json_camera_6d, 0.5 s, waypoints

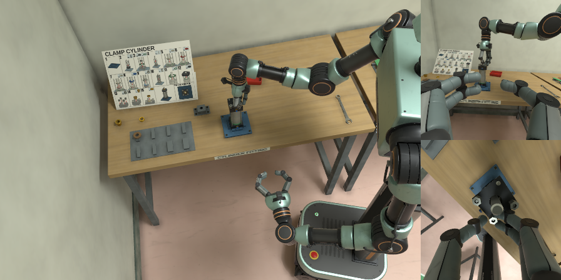R 129 -157 1616, 9 54 84, 45 -77 45, 11, tips 0 -15 145, 12 12 146, -12 14 146. L 222 118 1380, -17 -87 46, 98 -19 2, 29, tips 0 24 129, 12 -23 131, -12 -23 131. Base. Camera 2317, -9 -54 -84
{"right": {"position": [0.129, -0.157, 1.616], "rotation": [-0.890, -0.333, 0.312, 0.448, -0.772, 0.451], "gripper": 0.011, "thumb": [0.000, -0.015, 0.145], "index": [0.012, 0.012, 0.146], "middle": [-0.012, 0.014, 0.146]}, "left": {"position": [0.222, 0.118, 1.380], "rotation": [-0.072, -0.451, -0.889, 0.982, -0.189, 0.016], "gripper": 0.029, "thumb": [0.000, 0.024, 0.129], "index": [0.012, -0.023, 0.131], "middle": [-0.012, -0.023, 0.131]}, "base": [0.000, 0.000, 0.000]}

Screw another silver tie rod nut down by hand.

{"right": {"position": [0.129, -0.158, 1.616], "rotation": [-0.890, -0.333, 0.312, 0.447, -0.772, 0.452], "gripper": 0.000, "thumb": [0.000, -0.011, 0.145], "index": [0.012, 0.005, 0.146], "middle": [-0.012, 0.010, 0.146]}, "left": {"position": [0.222, 0.117, 1.380], "rotation": [-0.071, -0.451, -0.889, 0.982, -0.188, 0.017], "gripper": 0.029, "thumb": [0.000, 0.024, 0.128], "index": [0.012, -0.023, 0.130], "middle": [-0.012, -0.023, 0.130]}, "base": [0.000, 0.000, 0.000]}
